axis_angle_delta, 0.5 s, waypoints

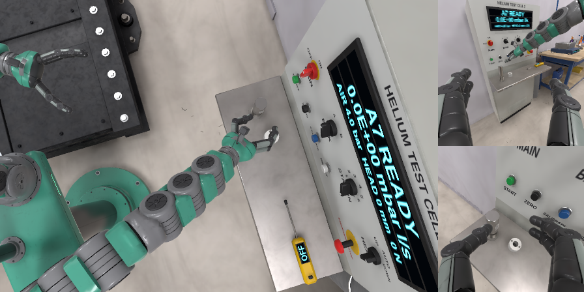R 858 -12 1075, 80 27 -54, 46 -85 25, 62, tips 0 -40 145, 12 39 147, -12 39 147. L 462 299 1171, 75 -66 -7, -66 -74 -13, 126, tips 0 75 145, 12 -74 147, -12 -74 147. Camera 696 -81 2007, 3 7 -100, 90 -44 0

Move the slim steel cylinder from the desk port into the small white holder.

right position: -0.9 3.2 -5.8; rotation: 0.50 0.87 0.05 17.2; gripper: 6.2; thumb: 0.0 0.1 0.0; index: 0.0 0.0 0.0; middle: 0.0 0.0 0.0
